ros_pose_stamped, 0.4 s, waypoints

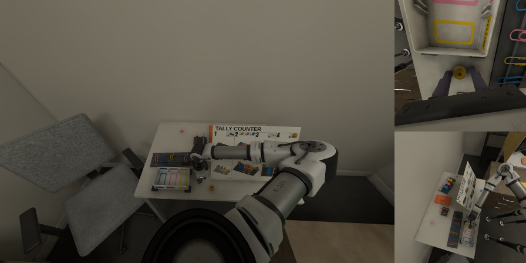R 582 2 15, 0 0 -100, 96 27 0, 44. Base. Camera 251 2 693, 71 2 -71, 2 -100 0
pose: {position: {x: 0.5815, y: 0.0018, z: 0.0146}, orientation: {x: 0.604, y: 0.797, z: -0.001, w: 0.000}}
gripper: {position: 0.0444}
base: {forward: 0.0000, left: 0.0000, turn_left: 0.000}

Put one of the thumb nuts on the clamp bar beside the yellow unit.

pose: {position: {x: 0.5813, y: 0.0019, z: 0.0150}, orientation: {x: 0.606, y: 0.796, z: -0.001, w: 0.001}}
gripper: {position: 0.0044}
base: {forward: 0.0001, left: 0.0000, turn_left: 0.000}
